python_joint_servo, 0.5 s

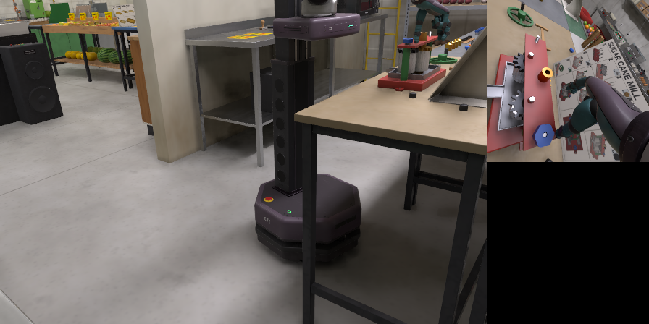R joints 59 83 91 105 -67 55 -31, 514 64 1029, 3 -1 -100, 32 95 1, 89, tips 9 -5 124, 24 99 125, 6 99 125, -10 40 66, -21 39 59. Torso joints 785. Base. Camera 1304 -1232 1213, -77 51 -40, 57 82 -6
arm.servo_j([1.029, 1.448, 1.584, 1.831, -1.161, 0.957, -0.546])
arm.gripper.move(0.089)
arm.move_thumb(0.009, -0.005, 0.124)
arm.move_index(0.024, 0.099, 0.125)
arm.move_middle(0.006, 0.099, 0.125)
arm.move_ring(-0.010, 0.040, 0.066)
arm.move_little(-0.021, 0.039, 0.059)
torso.move(0.785)
base.move(0.000, 0.000, 0.000)

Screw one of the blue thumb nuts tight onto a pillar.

arm.servo_j([1.166, 1.462, 1.611, 1.906, -1.133, 0.995, -0.610])
arm.gripper.move(0.090)
arm.move_thumb(0.014, -0.006, 0.124)
arm.move_little(-0.021, 0.040, 0.059)
torso.move(0.784)
